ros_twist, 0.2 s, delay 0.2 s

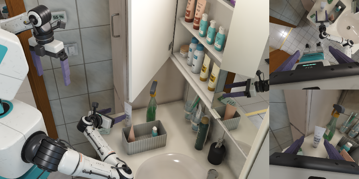R 569 -173 139, 89 -10 -44, -9 -100 3, 88. L 299 -58 518, 0 0 -100, 0 -100 0, 128. Camera -334 -760 1170, 69 36 -63, 47 -88 0

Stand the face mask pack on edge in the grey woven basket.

right_twist: {linear: {x: -0.090, y: 0.062, z: -0.075}, angular: {x: -0.06, y: 0.40, z: 0.57}}
right_gripper: {position: 0.093}
left_twist: {linear: {x: 0.000, y: 0.000, z: 0.000}, angular: {x: 0.00, y: 0.00, z: 0.00}}
left_gripper: {position: 0.128}
